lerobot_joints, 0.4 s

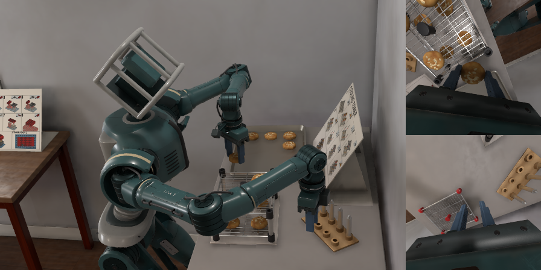R joints 97 38 -86 75 -87 100 -126, 552 -241 182, 0 0 -100, 28 96 0, 29. L joints 98 40 -80 132 -76 98 -42, 303 119 175, 0 1 -100, -71 71 0, 52. Torso joints 369. Base. Camera 539 -1399 1127, -19 85 -49, 98 16 -11
{"right_j1.pos": 97.3, "right_j2.pos": 37.9, "right_j3.pos": -86.0, "right_j4.pos": 74.5, "right_j5.pos": -86.6, "right_j6.pos": 99.9, "right_j7.pos": -126.5, "right_grip.pos": 26, "left_j1.pos": 97.5, "left_j2.pos": 40.4, "left_j3.pos": -79.9, "left_j4.pos": 131.6, "left_j5.pos": -75.8, "left_j6.pos": 97.6, "left_j7.pos": -42.4, "left_grip.pos": 48, "t1.pos": 369.2, "forward.pos": 0.0, "left.pos": 0.0, "turn_left.pos": 0.0}

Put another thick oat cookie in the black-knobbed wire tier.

{"right_j1.pos": 97.2, "right_j2.pos": 37.9, "right_j3.pos": -86.0, "right_j4.pos": 74.6, "right_j5.pos": -86.6, "right_j6.pos": 99.8, "right_j7.pos": -126.4, "right_grip.pos": 26, "left_j1.pos": 96.4, "left_j2.pos": 27.8, "left_j3.pos": -82.2, "left_j4.pos": 126.9, "left_j5.pos": -79.1, "left_j6.pos": 95.1, "left_j7.pos": -35.1, "left_grip.pos": 46, "t1.pos": 369.1, "forward.pos": 0.0, "left.pos": 0.1, "turn_left.pos": 0.0}
